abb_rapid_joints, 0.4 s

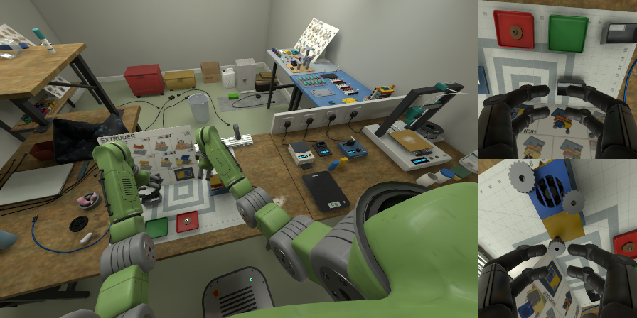R joints -18 23 27 59 141 129 -2, 593 -5 110, 7 15 -99, -91 42 0, 28, tips 19 -22 131, 18 22 130, -18 22 130, -18 -22 130. L joints 8 2 57 54 120 150 20, 543 251 143, 0 -4 -100, 2 100 -4, 22, tips 18 19 131, 18 -19 131, -18 -19 131, -18 19 131. Torso joints 844. Base. Camera 108 -21 786, 60 -19 -78, -29 -96 0
T_ROB_R: MoveAbsJ [-17.5,22.6,27.2,59.4,140.8,128.7,-2.0], vmax, fine, tool0;
T_ROB_R: g_MoveTo 28.1;
T_ROB_R: Set_thumb [18.6,-21.8,130.7];
T_ROB_R: Set_index [18.4,22.3,130.4];
T_ROB_R: Set_middle [-18.4,21.5,130.4];
T_ROB_R: Set_ring [-18.4,-21.7,130.3];
T_ROB_L: MoveAbsJ [7.7,2.2,57.1,54.2,120.3,150.2,20.1], vmax, fine, tool0;
T_ROB_L: g_MoveTo 22.2;
T_ROB_L: Set_thumb [18.5,19.3,131.0];
T_ROB_L: Set_index [18.4,-18.9,130.5];
T_ROB_L: Set_middle [-18.4,-18.8,130.6];
T_ROB_L: Set_ring [-18.4,18.6,130.6];
Set_torso [844.2];
Set_base [0.0,0.0,0.0];

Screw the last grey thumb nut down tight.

T_ROB_R: MoveAbsJ [-16.9,24.7,33.5,46.1,139.1,134.8,-61.7], vmax, fine, tool0;
T_ROB_R: Set_thumb [18.6,-22.5,131.0];
T_ROB_R: Set_index [18.4,22.1,130.3];
T_ROB_R: Set_middle [-18.4,21.4,129.8];
T_ROB_R: Set_ring [-18.4,-21.9,130.4];
T_ROB_L: MoveAbsJ [7.7,2.2,57.1,54.3,120.2,150.2,20.1], vmax, fine, tool0;
T_ROB_L: g_MoveTo 22.1;
T_ROB_L: Set_index [18.4,-18.8,130.5];
T_ROB_L: Set_middle [-18.4,-18.9,130.5];
T_ROB_L: Set_ring [-18.4,18.7,130.6];
